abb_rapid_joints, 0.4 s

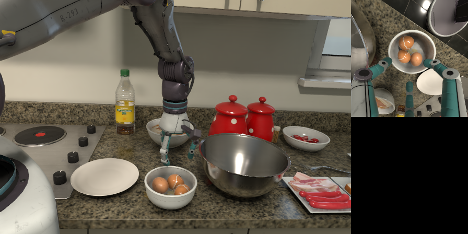R joints -10 58 85 34 -124, 496 82 139, 5 1 -100, -70 71 -3, 64, tips 0 -43 123, 31 18 123, -31 18 123. Torso joints 855. Camera 55 -292 458, 71 61 -35, 66 -75 6
MoveAbsJ [-10.5,57.8,84.8,34.2,-124.3], vmax, fine, tool0;
g_MoveTo 63.6;
Set_thumb [0.0,-43.3,123.2];
Set_index [31.2,18.0,122.6];
Set_middle [-31.3,18.1,122.8];
Set_torso [855.0];

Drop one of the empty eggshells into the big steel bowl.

MoveAbsJ [-10.6,61.4,82.1,33.3,-124.1], vmax, fine, tool0;
g_MoveTo 66.6;
Set_thumb [0.0,-41.1,123.2];
Set_index [35.0,20.0,122.8];
Set_middle [-34.4,19.3,123.2];
